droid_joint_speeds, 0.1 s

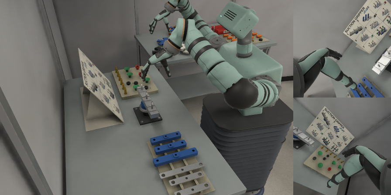R joints 91 100 -27 118 145 -123 90, 404 -314 321, 0 0 -100, 100 0 0, 81, tips 13 -10 103, 18 89 104, 3 89 105. L joints 120 67 -62 104 127 -118 104, 508 139 307, 0 0 -100, -100 0 0, 81, tips 13 10 103, 18 -89 104, 3 -90 105. Torso joints 180. Base. Camera 643 883 750, -10 -81 -58, -99 14 -3

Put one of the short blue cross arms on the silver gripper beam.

[0.07, -0.03, -0.03, 0.03, 0.04, -0.06, 0.09, 0.00, 0.000, 0.000, 0.000, 0.000, 0.000, 0.000, 0.000, 0.000, 0.000, -0.02, 0.06, 0.02, 0.04, 0.01, 0.01, -0.01, 0.00, 0.000, 0.000, 0.000, 0.000, 0.000, 0.000, 0.000, 0.000, 0.000, 0.000, 0.066, -0.166, 0.13]
